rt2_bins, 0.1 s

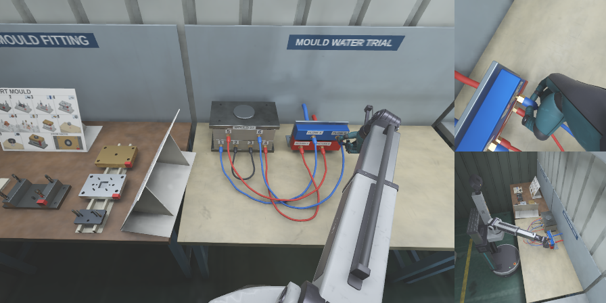R 725 -306 111, 33 70 -63, 7 -69 -72, 0, tips 17 36 104, 18 61 104, 7 33 70, -8 29 64, -17 31 57. Base. Camera 32 171 823, 66 2 -75, 2 -100 0

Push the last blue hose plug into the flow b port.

0 130 128 128 128 128 128 255 128 128 128 128 128 128 128 128 128 128 128 128 128 128 128 128 128 128
